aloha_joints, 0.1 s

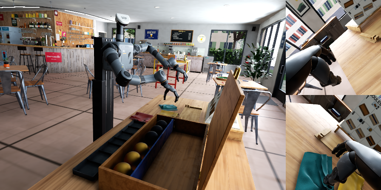R joints 42 36 -67 107 18 -76 73, 547 -13 84, -2 0 -100, 100 9 -2, 76, tips 17 1 123, 28 92 125, 6 93 125, -17 93 121. L joints 31 102 -57 120 45 -25 58, 559 379 187, 13 -1 -99, -99 11 -13, 49, tips 17 -14 124, 27 -79 125, 6 -80 125, -16 -80 121. Torso joints 681. Base. Camera 848 -1445 495, -34 90 -26, 93 37 6
[0.545, 1.775, -0.996, 2.096, 0.782, -0.444, 1.007, 0.51, 0.017, -0.014, 0.124, 0.027, -0.079, 0.125, 0.006, -0.080, 0.125, -0.016, -0.080, 0.121, 0.728, 0.629, -1.161, 1.873, 0.312, -1.321, 1.280, 0.79, 0.017, 0.001, 0.123, 0.028, 0.092, 0.125, 0.006, 0.093, 0.125, -0.017, 0.093, 0.121, 0.681, 0.000, 0.000, 0.000]

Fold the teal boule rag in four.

[0.545, 1.776, -0.996, 2.097, 0.783, -0.444, 1.007, 0.51, 0.017, -0.014, 0.124, 0.026, -0.080, 0.125, 0.006, -0.079, 0.125, -0.015, -0.080, 0.121, 0.721, 0.588, -1.162, 1.842, 0.288, -1.409, 1.392, 0.77, 0.017, 0.001, 0.123, 0.028, 0.091, 0.125, 0.006, 0.093, 0.125, -0.017, 0.093, 0.121, 0.681, 0.000, 0.000, 0.000]
